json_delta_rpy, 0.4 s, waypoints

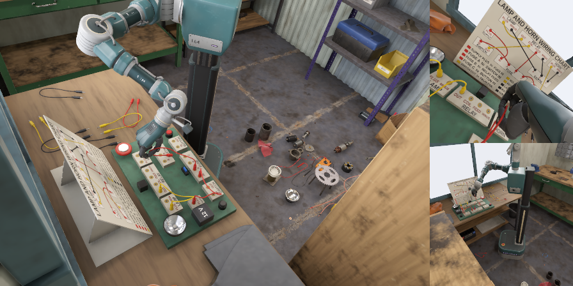R 533 -61 903, 0 0 -100, 75 -66 0, 0, tips 17 42 107, 20 51 108, 6 45 63, -10 43 56, -22 42 51. Base. Camera 1211 182 1791, -67 -3 -74, -19 97 14

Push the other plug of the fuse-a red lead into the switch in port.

{"arm": {"position": {"x": 13.1, "y": -12.8, "z": -10.1}, "rotation": {"roll": 0.0, "pitch": 0.0, "yaw": -0.7}, "thumb": {"thumb_x": 2.1, "thumb_y": 11.0, "thumb_z": -7.0}, "index": {"index_x": 1.2, "index_y": -10.6, "index_z": -7.4}, "middle": {"middle_x": 0.0, "middle_y": -0.3, "middle_z": 0.2}, "ring": {"ring_x": -0.2, "ring_y": 0.3, "ring_z": -0.2}, "little": {"little_x": 0.6, "little_y": -0.4, "little_z": 0.3}}}
